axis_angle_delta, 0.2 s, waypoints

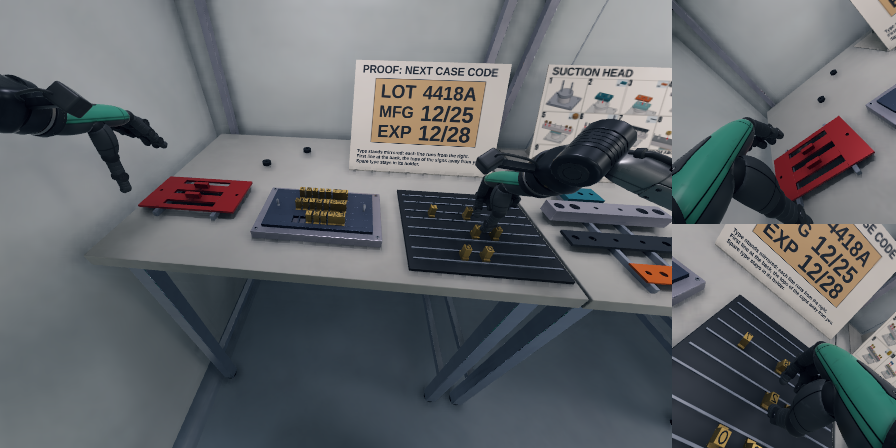R 545 -323 49, 0 0 -100, 99 -15 0, 16, tips 16 26 124, 16 69 125, 6 44 74, -10 40 66, -21 39 60. L 612 332 151, 24 -4 -97, -96 15 -24, 96, tips 15 12 123, 21 -106 124, 4 -106 125, -13 -107 122, -28 -104 102. Base. Camera 180 -4 373, 74 -4 -67, -5 -100 1

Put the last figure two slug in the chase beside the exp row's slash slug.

right position: -0.1 -0.2 -1.3; gripper: 1.5; thumb: 0.0 0.0 0.0; index: 0.0 0.0 0.0; middle: 0.0 0.0 0.0; ring: 0.0 0.0 0.0; little: 0.0 0.0 0.0
left position: 0.0 0.0 0.0; rotation: 0.14 0.97 0.21 0.5
base: 0.1 0.0 0.0
